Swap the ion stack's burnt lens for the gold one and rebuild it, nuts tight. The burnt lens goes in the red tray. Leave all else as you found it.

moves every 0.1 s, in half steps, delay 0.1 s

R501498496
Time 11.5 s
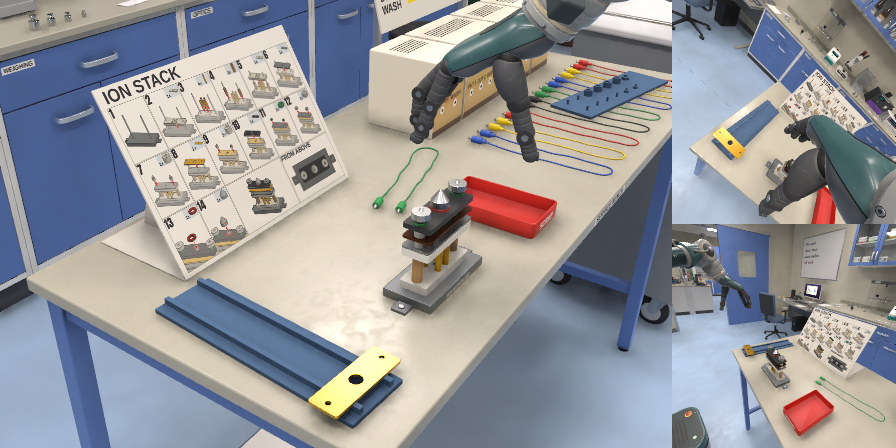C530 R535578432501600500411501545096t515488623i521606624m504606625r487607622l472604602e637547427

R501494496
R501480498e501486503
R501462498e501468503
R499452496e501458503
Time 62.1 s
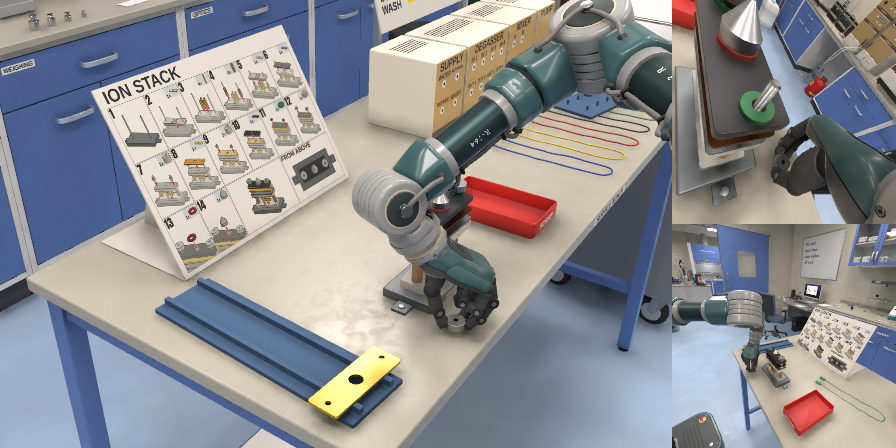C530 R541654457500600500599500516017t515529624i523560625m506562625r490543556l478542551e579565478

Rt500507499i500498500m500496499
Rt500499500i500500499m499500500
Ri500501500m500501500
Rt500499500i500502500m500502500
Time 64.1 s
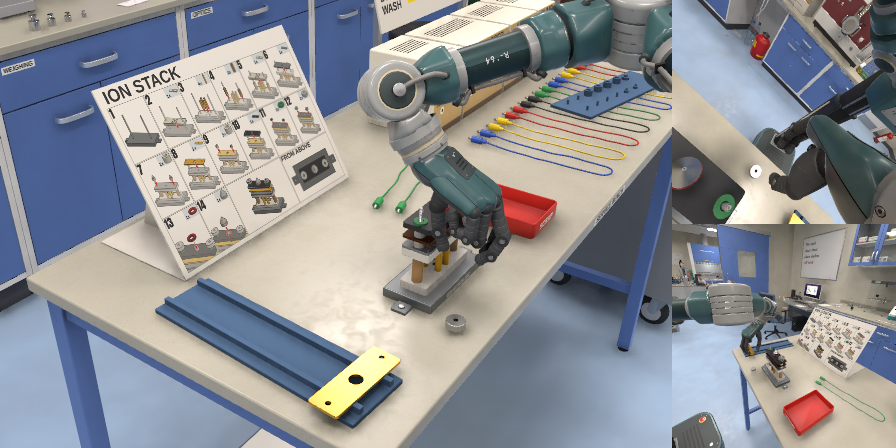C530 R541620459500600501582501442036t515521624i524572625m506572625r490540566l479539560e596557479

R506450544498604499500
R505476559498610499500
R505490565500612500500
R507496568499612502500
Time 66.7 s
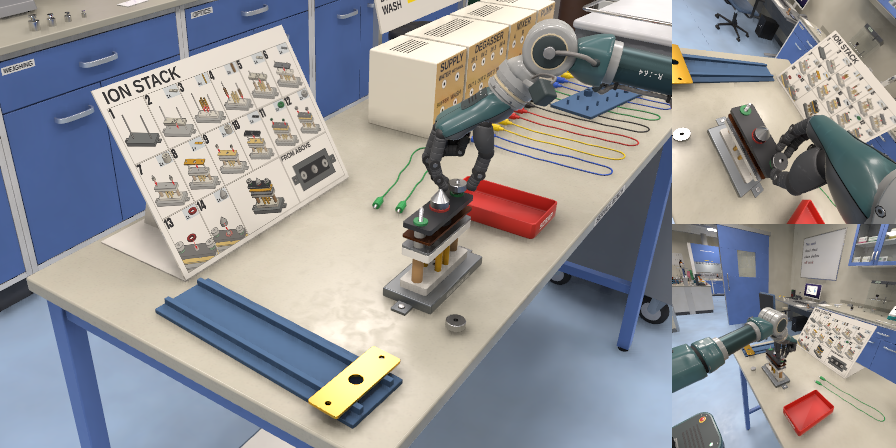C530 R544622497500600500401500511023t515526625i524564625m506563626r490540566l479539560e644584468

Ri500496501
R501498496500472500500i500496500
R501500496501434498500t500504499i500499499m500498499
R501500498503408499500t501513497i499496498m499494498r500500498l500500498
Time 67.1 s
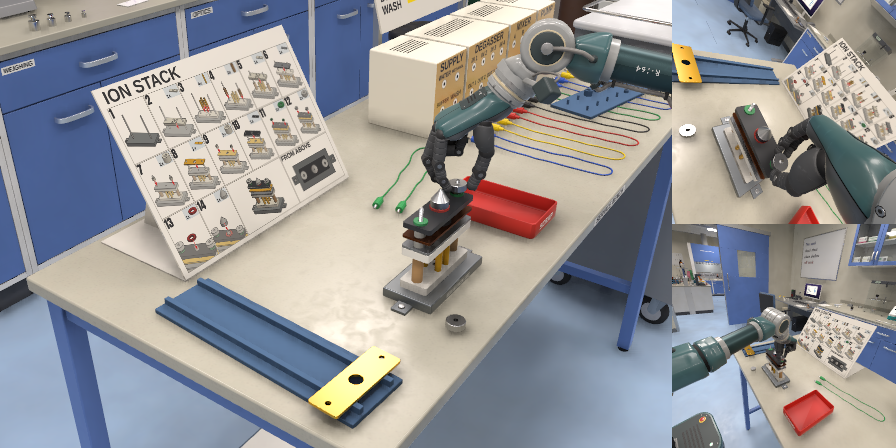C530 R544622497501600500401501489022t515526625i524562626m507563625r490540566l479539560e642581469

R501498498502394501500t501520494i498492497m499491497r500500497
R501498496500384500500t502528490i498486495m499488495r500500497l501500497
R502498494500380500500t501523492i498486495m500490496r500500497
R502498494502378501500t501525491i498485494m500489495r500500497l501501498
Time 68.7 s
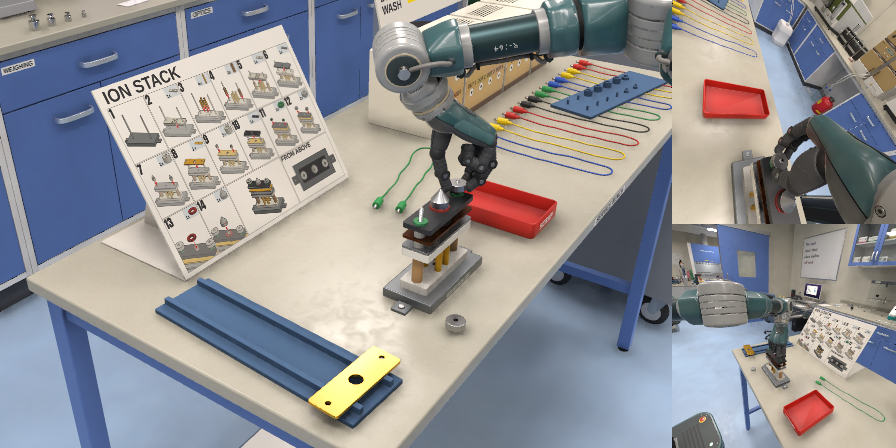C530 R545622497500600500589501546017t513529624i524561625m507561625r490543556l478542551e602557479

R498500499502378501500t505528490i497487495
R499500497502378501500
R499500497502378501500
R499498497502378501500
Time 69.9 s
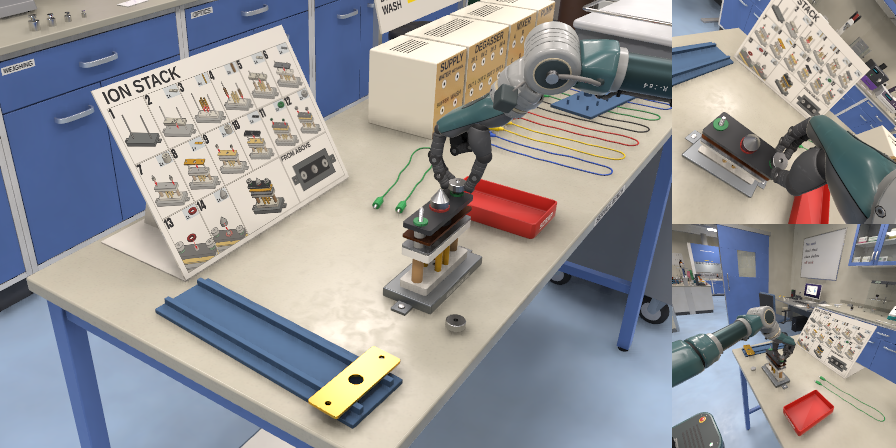C530 R544622497500600500416500554018t515529624i523562625m507560625r490543556l478542551e645582467

hold
Rt501516495i499491497m500494497
R499498496500506500500t500503499i500499499m501499499
R499498496500508500500t500499500i500501500m501501500
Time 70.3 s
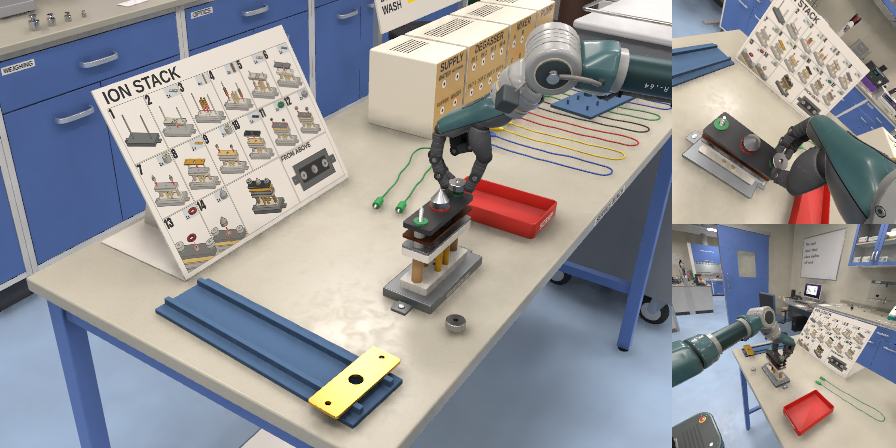C530 R544622497500600500416500555019t515528624i524562625m507561625r490543556l478542551e645582467

R499498496500510500500t500499500i500502500m500501500
R501498496500524500500t501499500i500502500m500502500
R501500496498556499500t501499500i500503500m500502500
R501500496498584499500t501496500i500505500m500506500r500498502l500499502
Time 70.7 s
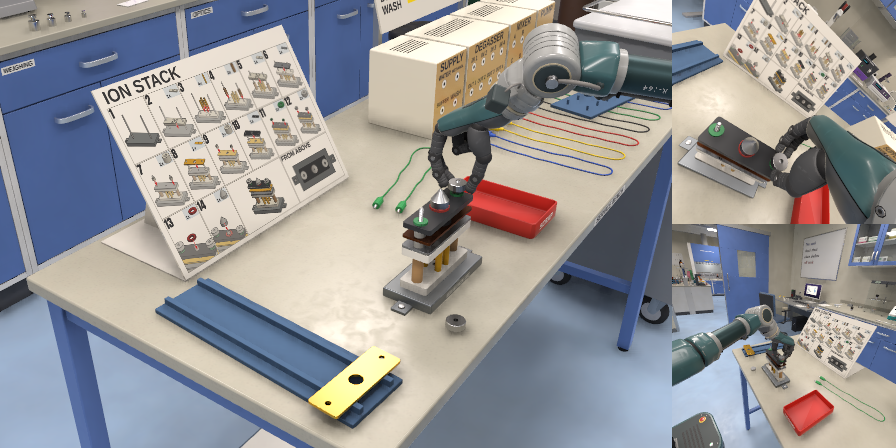C530 R544622497500600499430500571024t515526624i524565625m507564625r490543556l478542551e644581468

R501500498499602497500t500498500m499506500r500499504l500499503
R500500500501610498500r500498507l501498506
R500498500501616498500t500501500m500501500l501499504
R503498499500620500500r500500503l500500503
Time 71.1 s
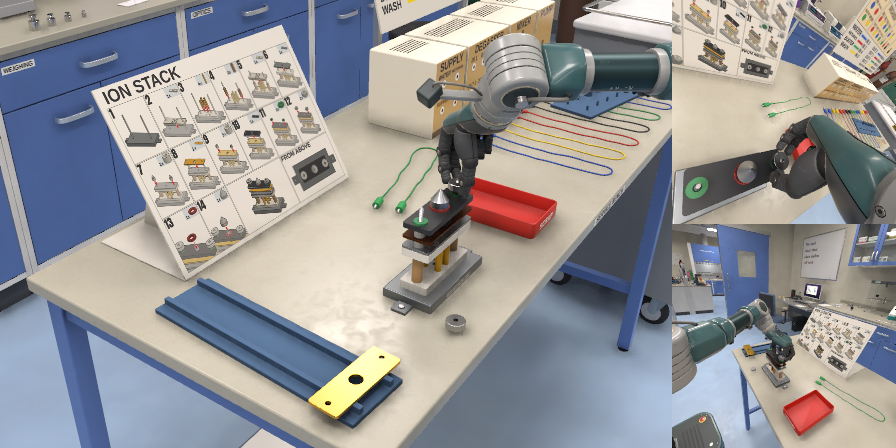C530 R544622497499600499500501600031t515524624i524569625m506570625r490541562l478540556e628572476

R503498499499622497500r500500502l500500502
R503498497499624497500r500500502
R501498496499624497500e408468509
R504500495499622497500r500500502l501500501e418452500
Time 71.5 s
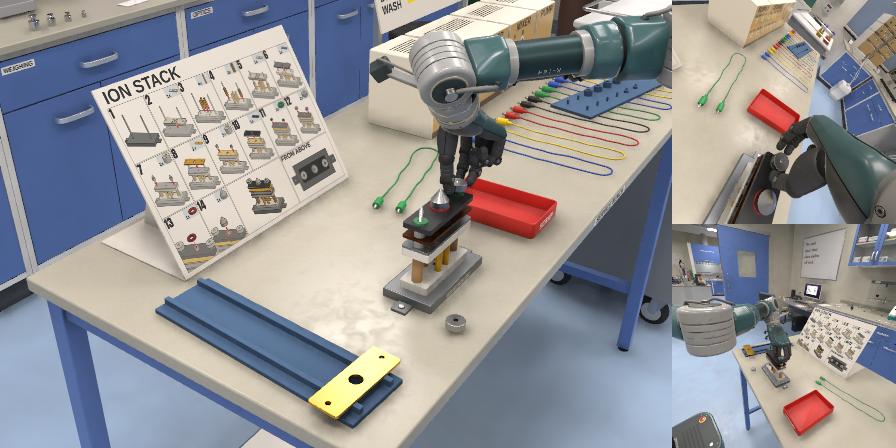C530 R545623497499600500578501563030t515524624i524569625m506569625r490541565l478540558e607565480

R503496497499622497500e428450495
R503494497498622499500r500499501l501499501e445466494
R501496496498622499500
R501498496498620499500e483506501
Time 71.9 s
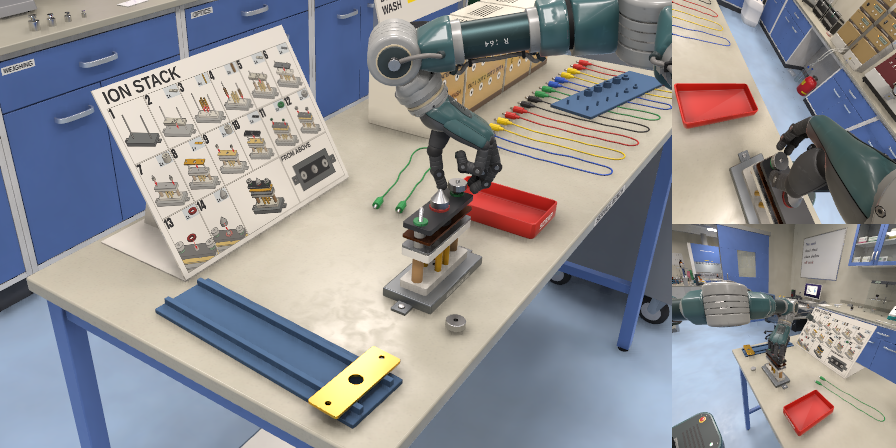C530 R545622497500600500598500479030t515524624i524569625m506569625r490540566l479539559e596558479

R501498496498620499500
R501498496500620500500
R501498496499620502500
R501498496499620502500e561516502
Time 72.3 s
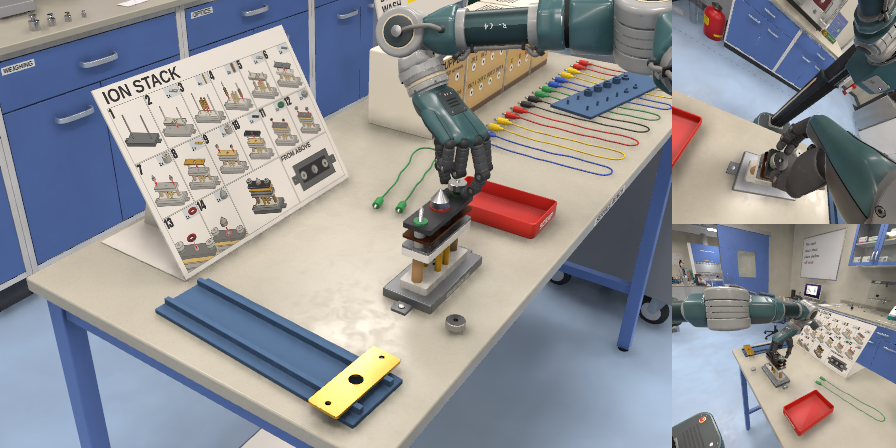C530 R544622496500600501546500411030t515524624i524569625m506569625r490540566l479539560e600561480

R501498496499622502500
R499498496497622501500
R501498496499620502500
R501498498499620502500
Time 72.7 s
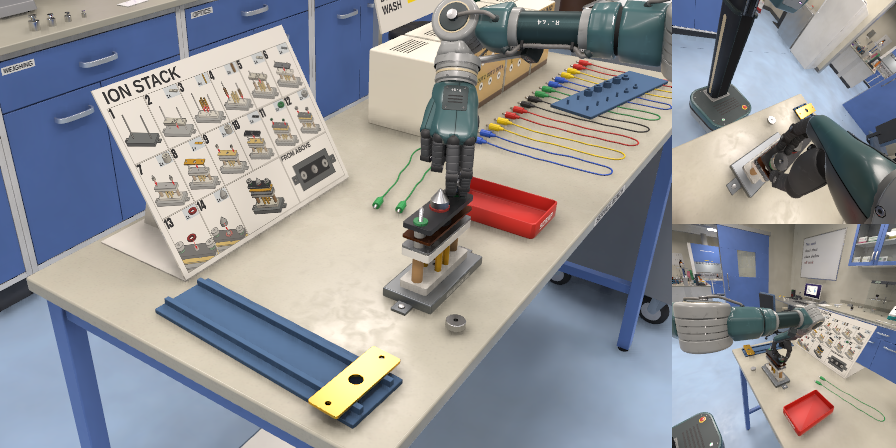C530 R544622496501600500460501408030t515524624i524569625m507569625r490540566l479539560e619567478

R501498498499620502500
R501498498499618502500
R501498496501610503500
R501498496501602503500
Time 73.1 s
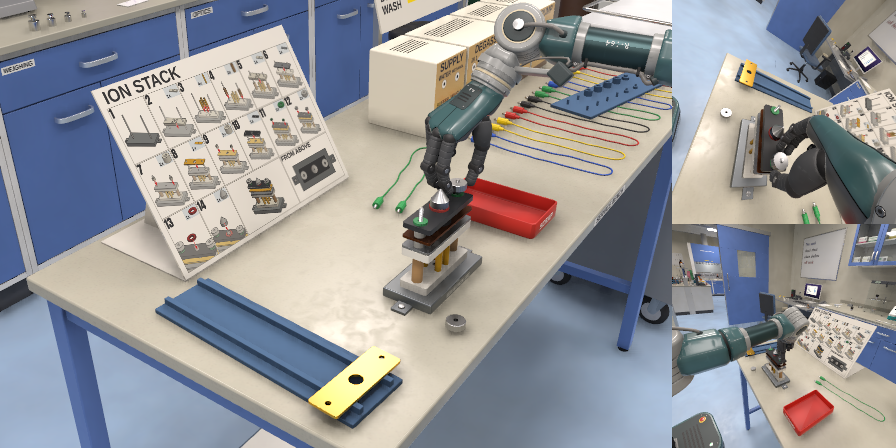C530 R544622497501600499405501470030t515524624i524569625m507569625r490540566l479539560e639578471

R499498497501590503500
R499496497501554503500e522520484
R499498497
hold
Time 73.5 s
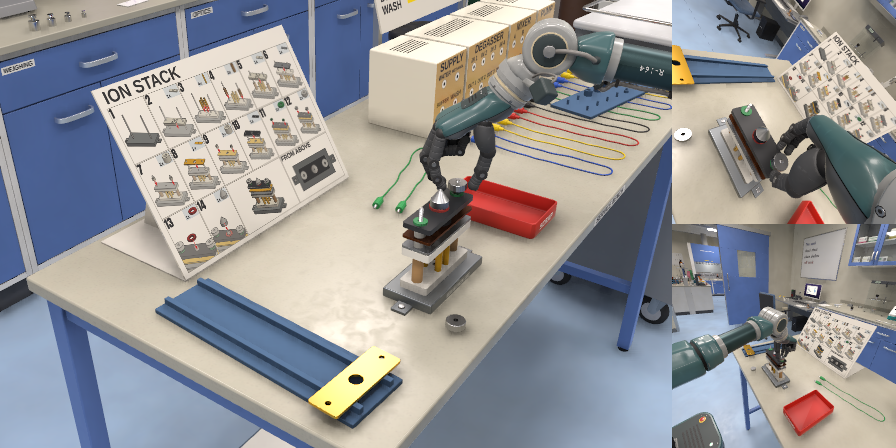C530 R544622497500600500401500511030t515524624i524569625m507569625r490540566l479539560e644582468

hold
R501498496t500504500i500497500m500497500
Rt500505500i500496500m500496500
Rt500505500i500496500m500495500
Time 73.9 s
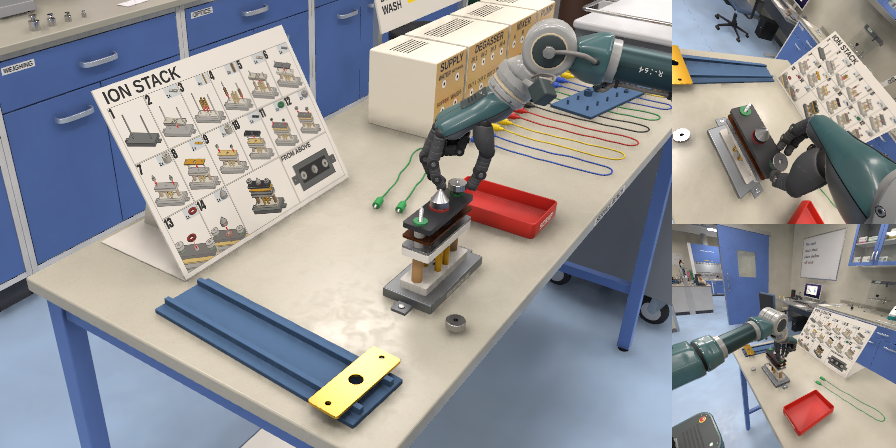C530 R544622497500600500401500511026t515526625i524566625m506567625r490540566l479539560e644582468

Rt500499500i500495500m500495500
Ri500496500m500495500
Ri500495500m500498500
R501500496500492500500i500495500m500501500
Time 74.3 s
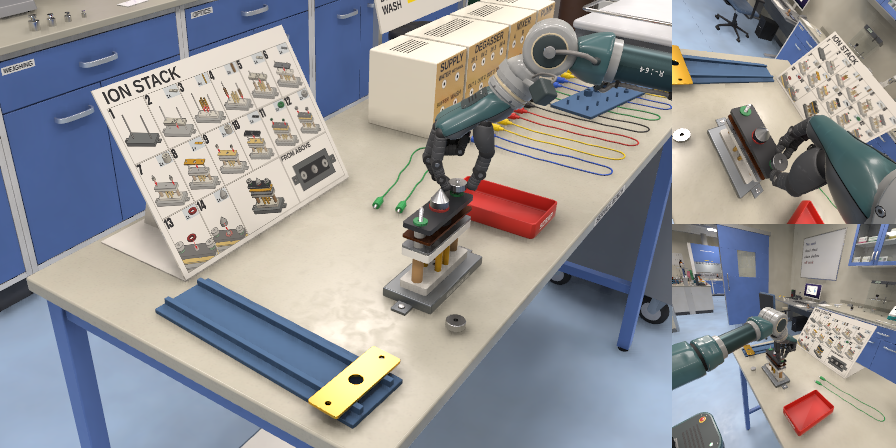C530 R544622497500600500401500511023t515525625i524561625m507562625r490540566l479539560e644582468

R503500497501458498500t500501500i500497500
R503500497501422498500t500507499i499498499m500497499r500500499
R501500498500400500500t501512497i499496498m500494498r500500497l500500498
R501498496502390501500t501514496i499493497m499493497l501500497
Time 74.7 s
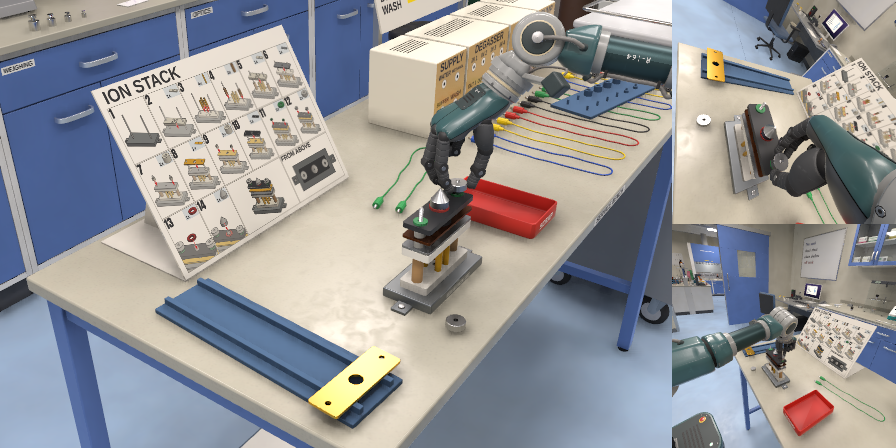C530 R544622497501600500407501464020t516527625i524562626m507562625r490540565l479539559e638577472

R501498496502384501500t500515496i499491497m499493497r500500497
R501498496500378500500r500500497l501501497
R501498496501376498500r500500497
R501498496503378499500m500494498r500500497l500500498e386458518
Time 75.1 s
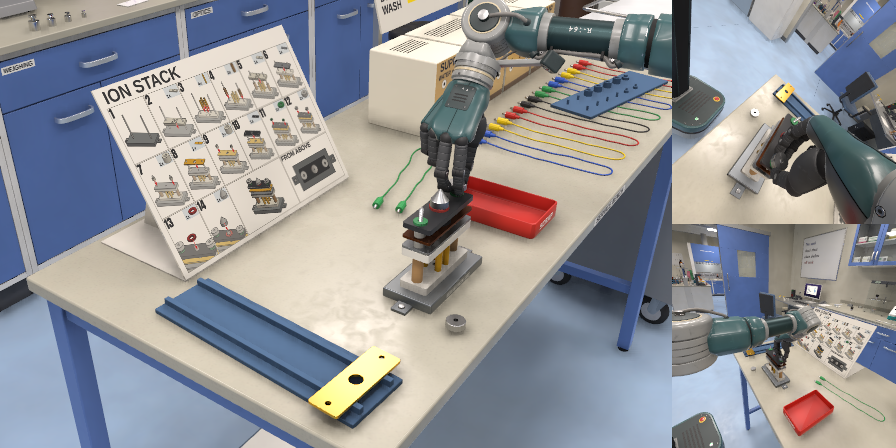C530 R544622496500600500468500405019t516528624i524562626m506561625r490540561l479540555e617568479

R503498497503378499500r500501497l500500498
R503498497501376498500
R503498499501376498500r500501498l500501498
R503498499503378499500e446478497
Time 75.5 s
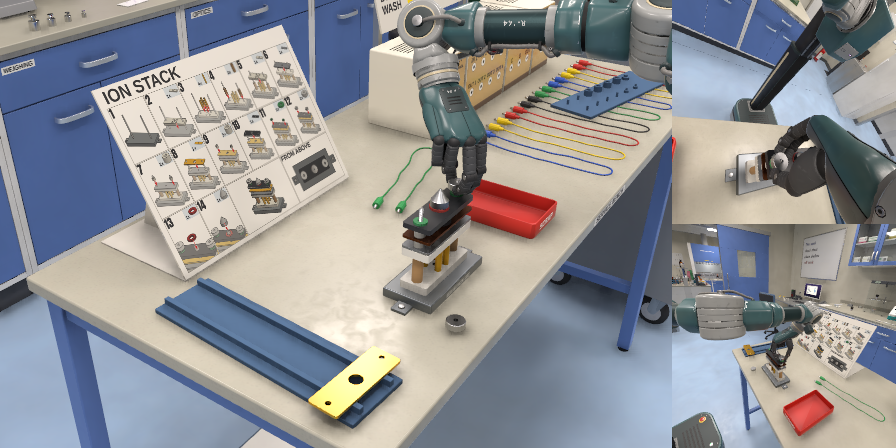C530 R545622496499600500554500416019t516528624i524562626m506561625r490541558l479540553e599562480

R503498499503378499500
R501498498503376497500r500501499l500501499e483474494
R501498498504376499500
R503498499504376499500
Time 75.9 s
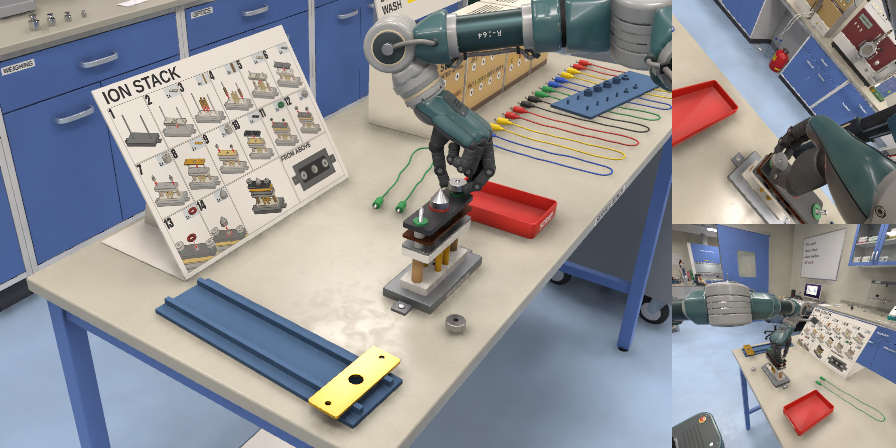C530 R545622497499600499599500489019t515528624i524562626m506561625r490542557l478541551e596557479

R503498499503376499500r499501499e542496500
R501498498503378499500
R501498498502378501500
R499500497502376501500
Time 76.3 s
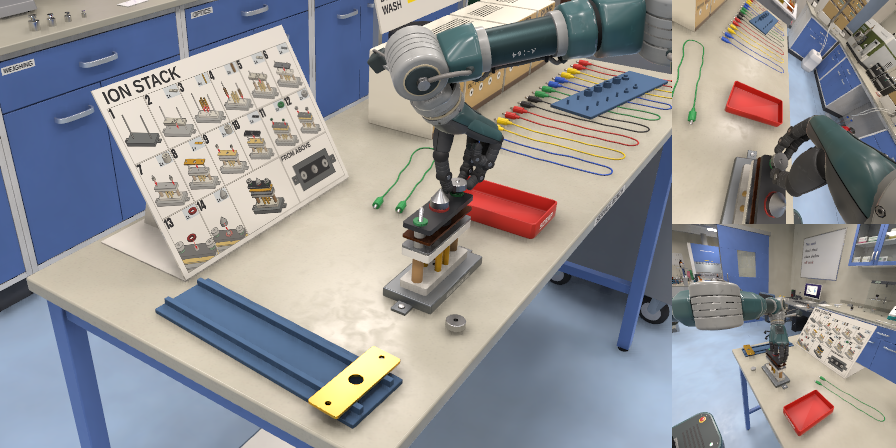C530 R545622497500600499570501571019t515527624i524561625m506561625r490542556l478541551e608559479

R499500497502376501500e609566490
R499498497503378503500
R499498496503380503500
R499498496503380503500
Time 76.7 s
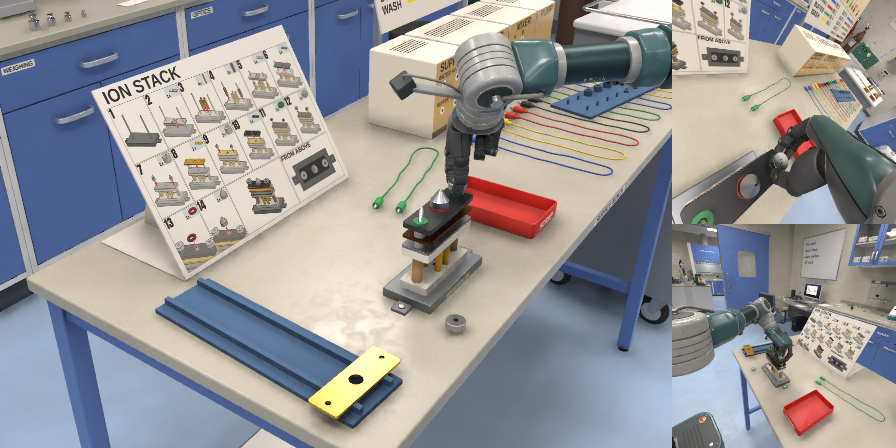C530 R544622497501600499489501599019t515528624i524561625m506561625r489542556l478541551e630573475

R499498496502386501500e590554459
R499498496501396503500
R499498496501404503500
R501496496503436505500
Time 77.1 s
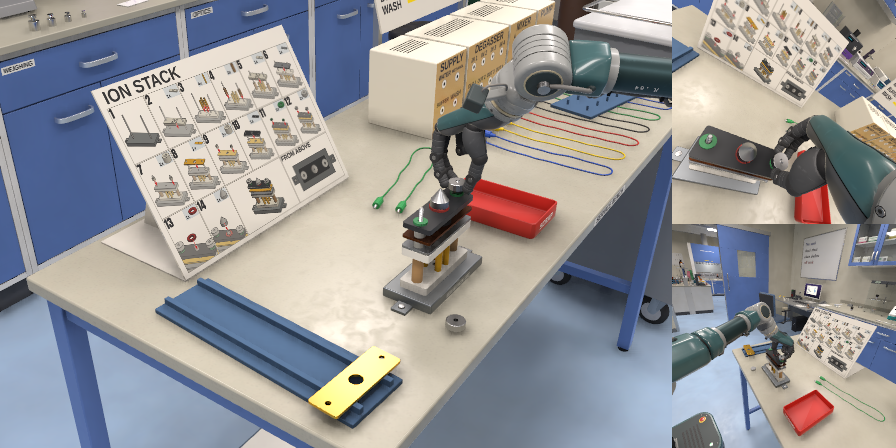C530 R544622497502600499423502563019t515528624i524561625m506561625r489542556l478541551e644581468

R501496498501474504500
R501498498499494502500t500512497i498492498m500495498r500501499
Rt499509498i498494498m500496499
hold
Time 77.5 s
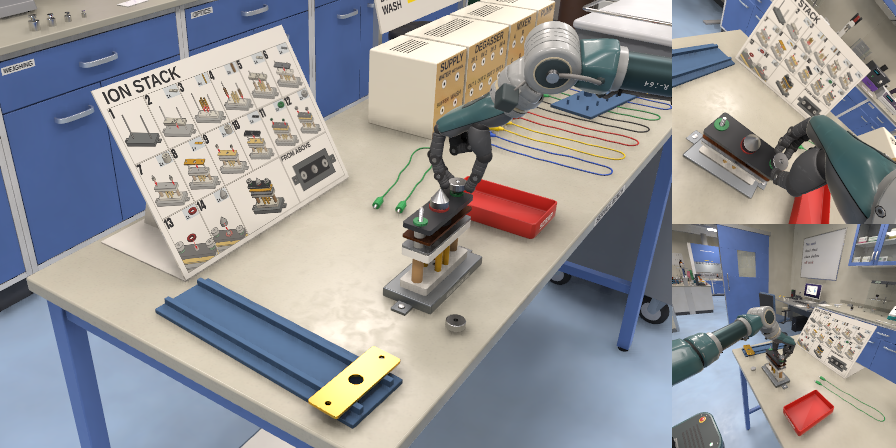C530 R544622497500600499416500553020t515527624i523562626m506561625r490543556l478541551e646581467

Rt499508498i499495498m500497499
R501498496502504501500t500504499i500498499m500499499
R501498496500510500500t501500500i501500500m500501500
R501498496500538500500t500499500i500501500m500501500
R501498498498572499500t500498500i500502500m500501500
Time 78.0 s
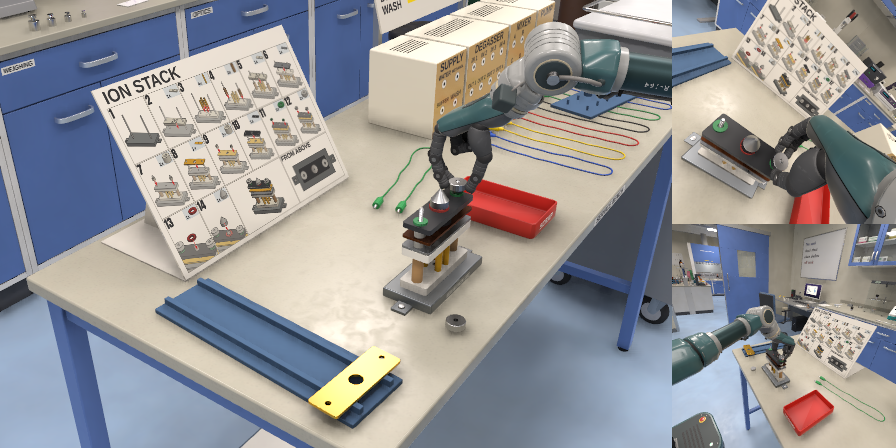C530 R544622497500600500423500564022t515526625i524563626m506563625r490543556l478541551e645581467

R501498496498594499500t500498500i499502500m500502500
R501500498500606500500t500496500i500505500m500505500r500500501
R501500498501614498500t500498500i500506500m500506499r500499502l501498503
R501500498499620497500t501500500i500504500m500504500r500498506l501498505e392454539
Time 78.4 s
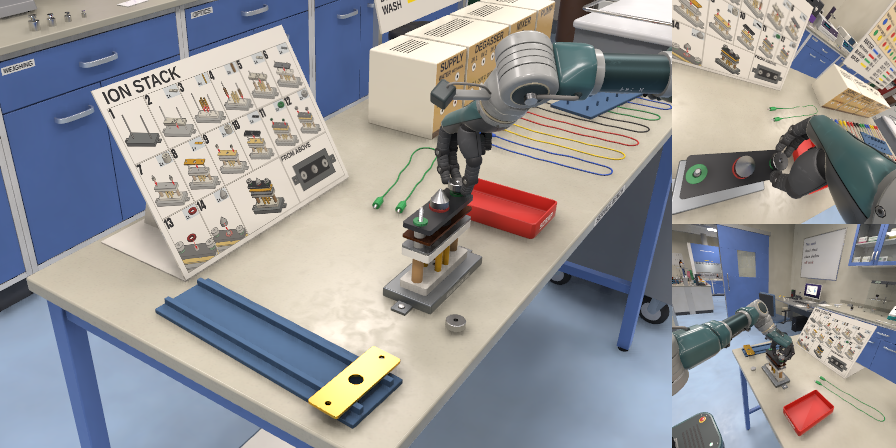C530 R545622497499600499487500599031t515523624i524568626m506568625r490543557l478541552e632574474

R501500498498622499500t500501500r500499504
R501496496501622498500t500501500r500497504e391456522
R504498495499622497500t500501500r500498504l500500502
R501498496499622497500e410460505
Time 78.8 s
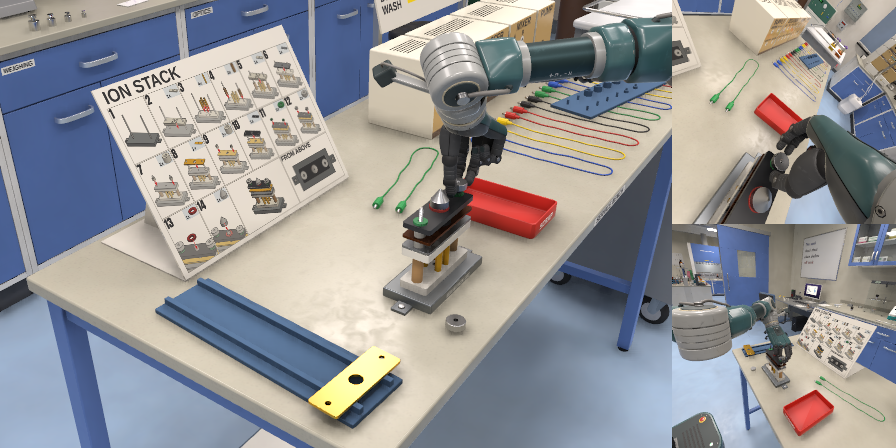C530 R545622497499600500568500573031t515524624i524570626m506570625r490539563l479539556e610565480

R502500494496622499500l500500502e425452498
R501496496498622499500r500501501l500500502e437456493
R503496497498624499500r500501501e453476495
R501496496498622499500r500501501
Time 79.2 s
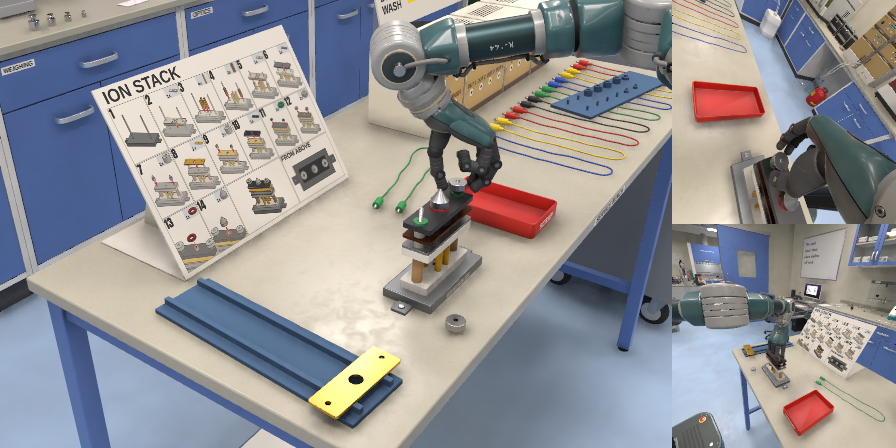C530 R545622497500600501600500492031t515524624i524570626m506570625r490540565l478539559e596557479

R501498496497622501500
R501500496497622501500e509514503
R501498496497622501500
R499498496499620502500
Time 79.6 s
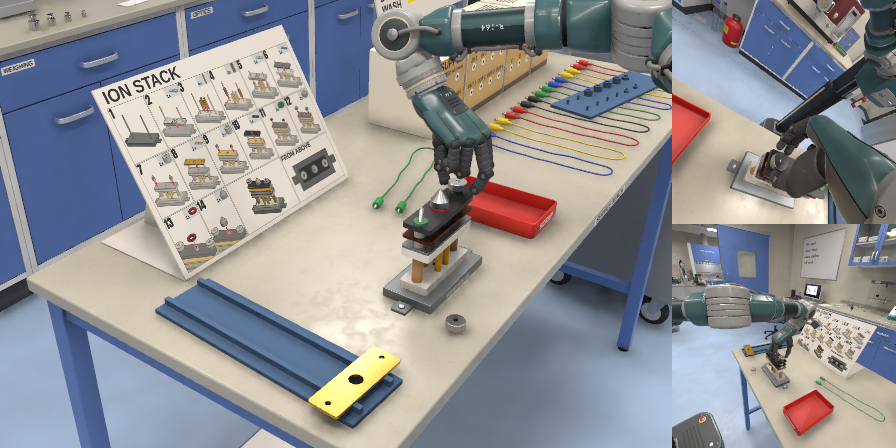C530 R545622496500600500556500417031t515524624i524570626m506570625r490540566l478539559e598560480

R501498496499620502500
R501498496499622502500
R499498496499622502500
R501498498499622502500
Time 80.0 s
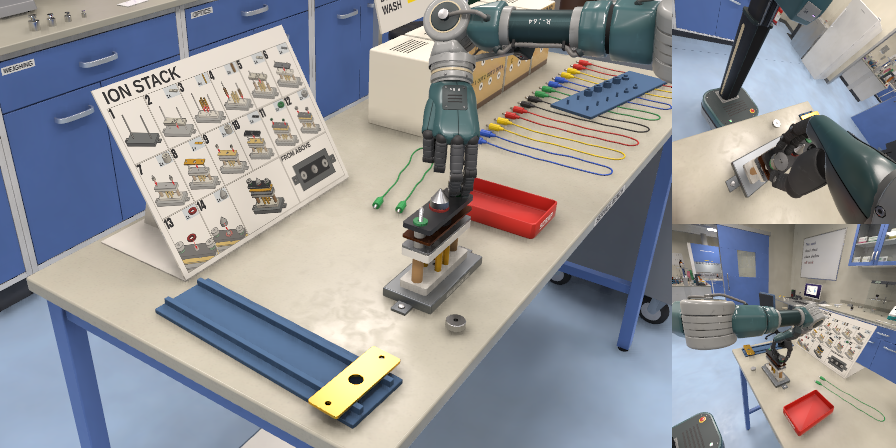C530 R544622496501600500471501404031t515524624i524570626m506570625r490540566l478539559e616566479

R501496498499622502500
R501498496499618502500
R499498496501614503500
R499498497501608503500
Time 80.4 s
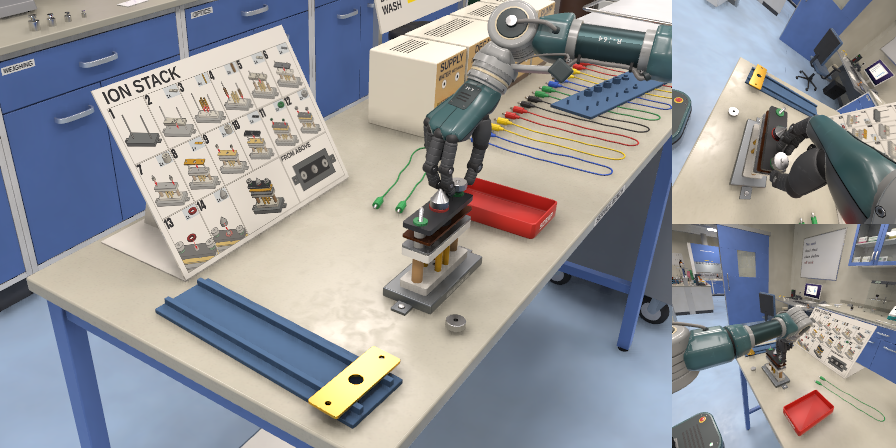C530 R545622497501600499408501460031t515524624i524570626m506570625r490540566l478539559e637576472

R499498497501602503500e555538468
R499496497501574503500
R499496497501534503500
hold
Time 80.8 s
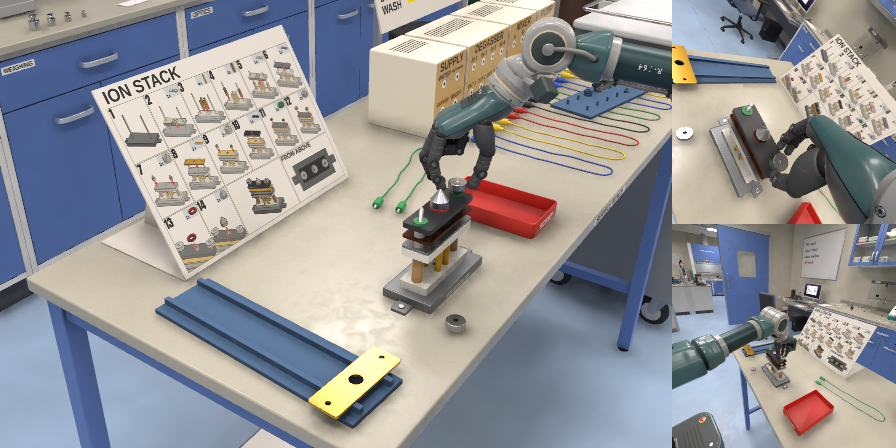C530 R544622497500600500401500511031t515524624i524570626m506570625r490540566l478539559e644581468

hold
Rt500501500i500499500m500499500
Rt500505500i500494500m500495500
Rt500505500m500495500
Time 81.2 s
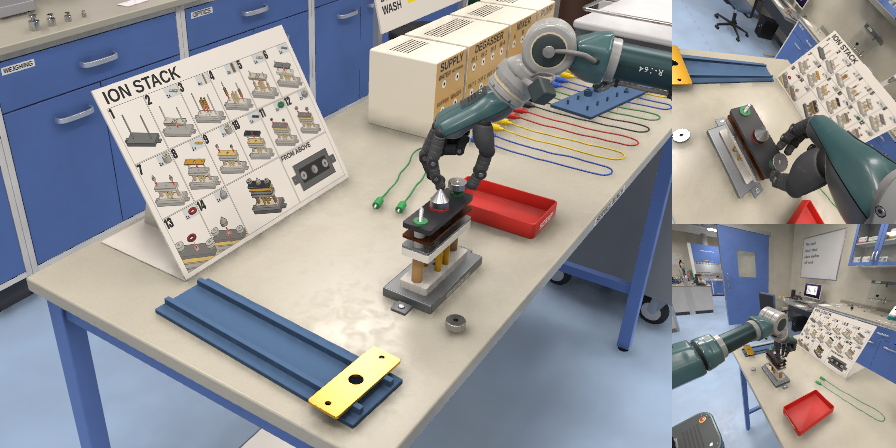C530 R544622497500600500401500511028t515525625i524568626m506568625r490540566l478539559e644581468

Rt500501500i500494500m500495500
Rt500499500i500494500m500495500
Ri500494500m500495500
Rt500503499i500498499m500499499
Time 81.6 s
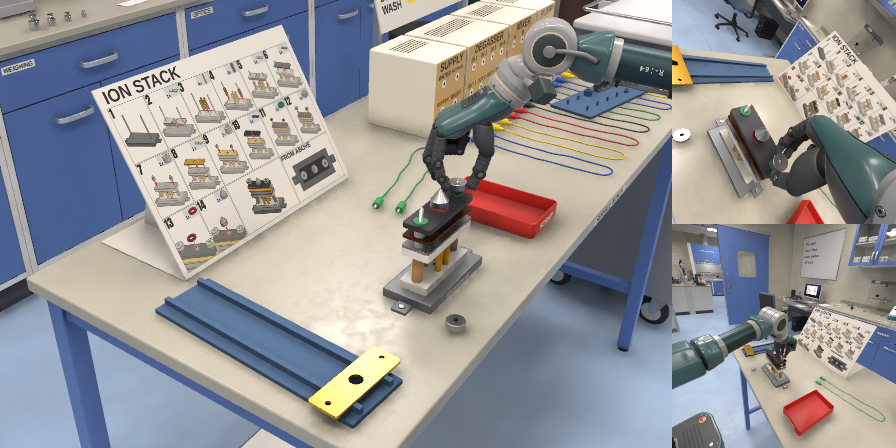C530 R544622497500600500401500511022t515525625i524561626m506562626r490540566l478539559e644581468

Rt501510498i499498499m500498499r500500499
Rt501515497i499496498m500496498r500500497l501500497
Rt501517496i499493498m500494498
Rt501515496m500493497r500500497
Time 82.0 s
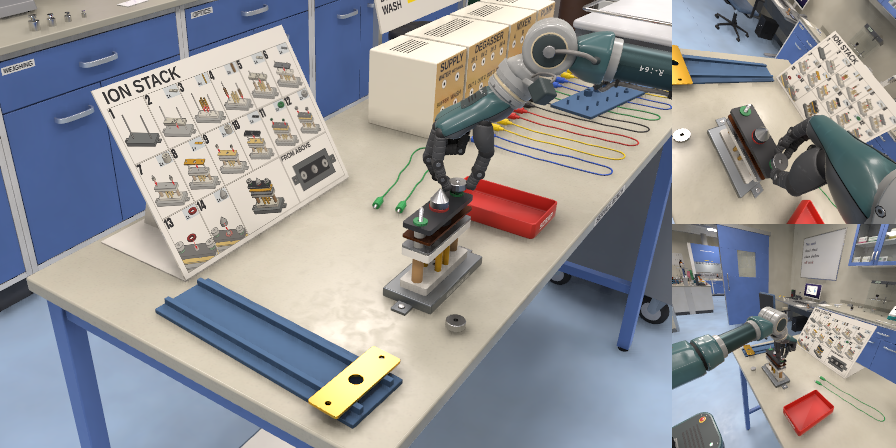C530 R544622497500600500401500511019t515528624i524561626m506562625r490540563l479539557e644581468

R501498498500476500500t501515496i499492498m500492497r500500497l501501498
R501498496501436498500l501501498
R501498496501408498500r500500497l500501498
R501500496502394501500
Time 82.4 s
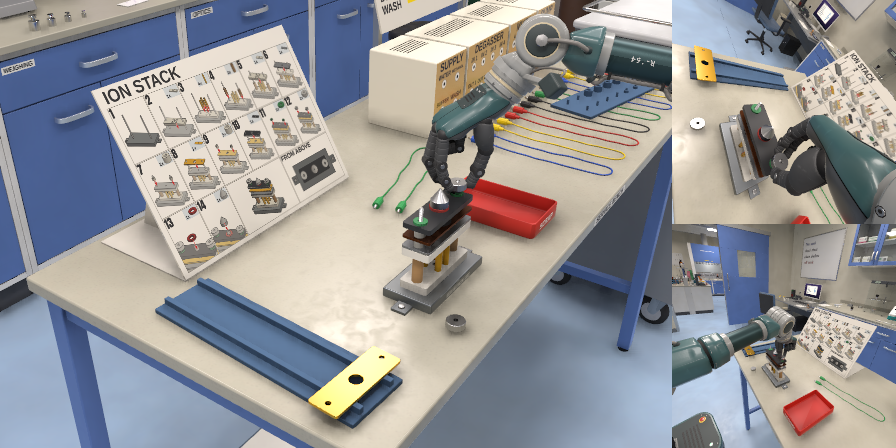C530 R544622497501600500404501472018t516528624i524561626m507562625r490540560l479540554e639578471

R501500496502388501500i498492497m499492497r500501497l500500498
R501498496502382501500e400446534
R501500496500378500500r500501498l500501498
R501498498503376499500
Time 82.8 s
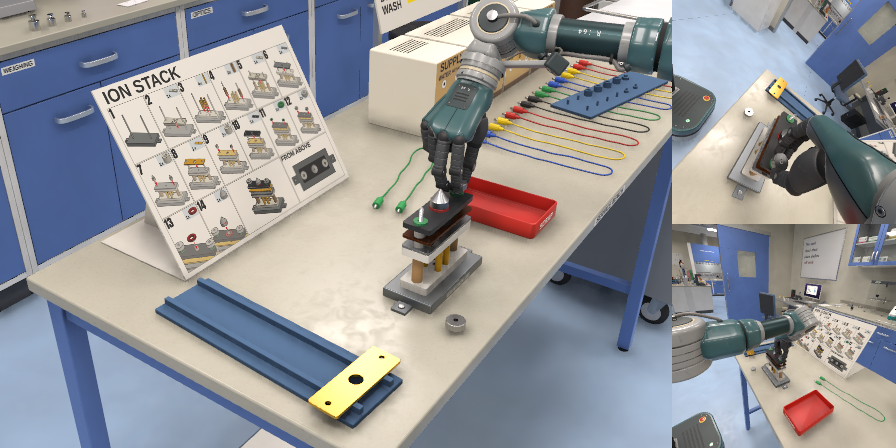C530 R544622496500600500457500410019t516528625i524561626m506562625r490541557l478541552e620568478

R501500496503376499500
R503500499503378499500m500493497r500501499e403474507
R503500499503378499500
R501500498503376499500
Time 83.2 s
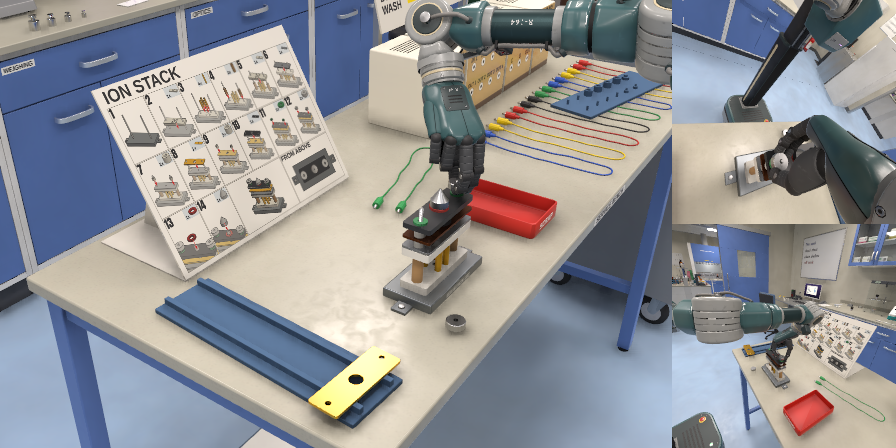C530 R545622496499600500544500410018t517528625i524561626m506561625r490542556l478542551e601562480

R501500498503376497500t498515495r499501499e456474493
R501500498503376497500e473468493
R503498499504376499500
R503500499504378499500e518486498
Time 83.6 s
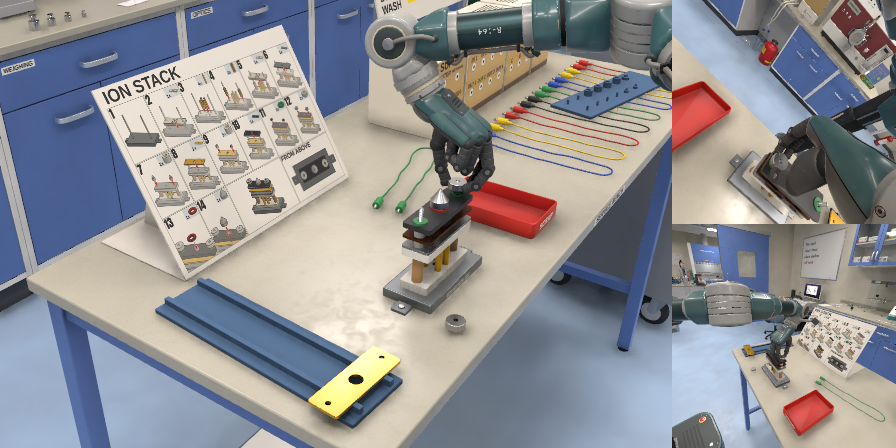C530 R545622497500600499598500478018t516528624i524561625m506561625r490543556l478542551e596558479

R501500498504378499500
R501498498503376499500
R501500498502376501500
R499500497504376501500
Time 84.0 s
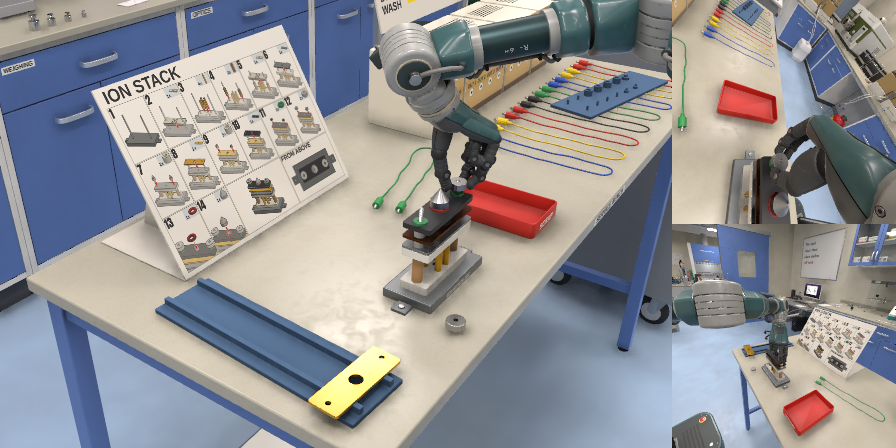C530 R545622497500600499578501562018t516528624i524560625m506561625r490543556l478542551e606558479

R499500496503376503500
R499500496501376503500
R499498496502376501500
R499498496504378501500
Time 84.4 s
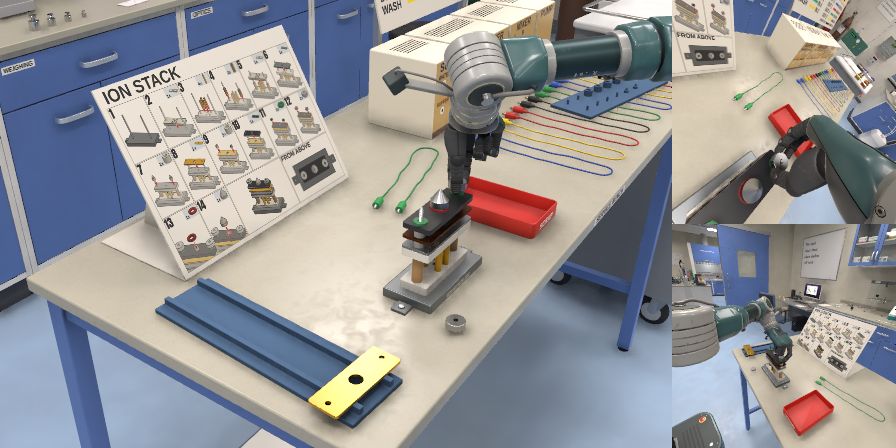C530 R544622497501600498500502600018t516528624i524561625m506562625r490543556l478542551e627570476

R499498496503382503500t498515496
R500498494503388505500e582548458
R501498496503396503500
R501498496503418503500
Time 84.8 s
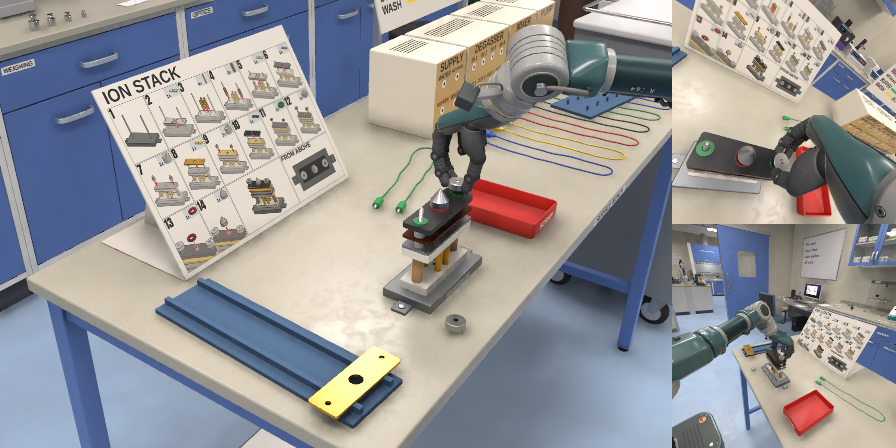C530 R544622497502600499427502569018t515528624i524561625m506562625r490543556l478542551e643580468

R501496498503458505500
hold
hold
R501498498500504500500t500512497i499494498m500494498
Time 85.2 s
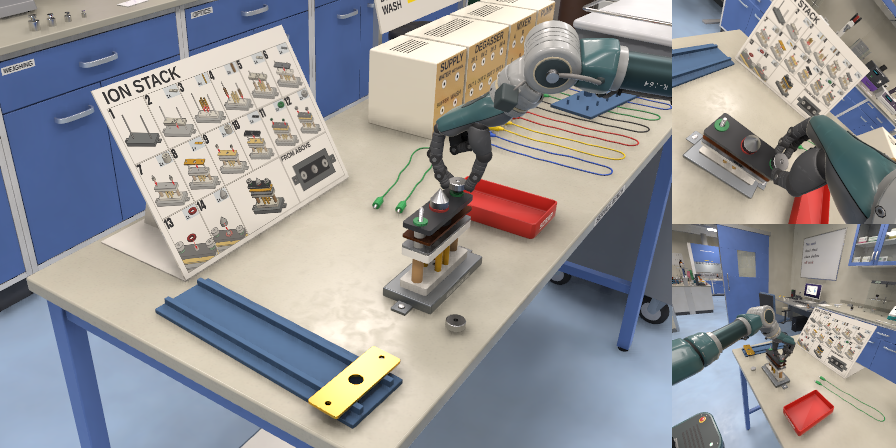C530 R544622497500600500416500554019t514528624i524560625m506562625r490543556l478542551e645581467

R501498498500512500500t500505499i500498499m500498499
R501498498500544500500t500499500i500501500m500501500
R503498499500578500500t500499500i500501500m500501500
R503500499500598500500t500498500i499502500m500501500
